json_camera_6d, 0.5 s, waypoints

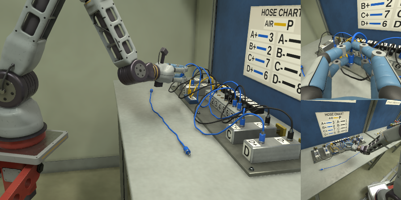R 122 -108 1059, 72 -7 69, 68 31 -67, 0, tips 18 -5 147, 18 8 147, -18 12 146, -18 -13 145. Base. Camera 402, 0 -95 -32
{"arm": {"position": [0.122, -0.108, 1.059], "rotation": [0.163, -0.948, -0.272, 0.677, 0.308, -0.669], "gripper": 0.000, "thumb": [0.018, -0.005, 0.147], "index": [0.018, 0.008, 0.147], "middle": [-0.018, 0.012, 0.146], "ring": [-0.018, -0.013, 0.145]}, "base": [0.000, 0.000, 0.000]}

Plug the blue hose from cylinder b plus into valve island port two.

{"arm": {"position": [0.235, -0.080, 1.124], "rotation": [-0.032, -0.961, -0.275, 0.503, 0.222, -0.835], "gripper": 0.000, "thumb": [0.019, 0.007, 0.141], "index": [0.018, -0.010, 0.138], "middle": [-0.018, -0.004, 0.139], "ring": [-0.018, 0.002, 0.139]}, "base": [0.000, 0.000, 0.000]}
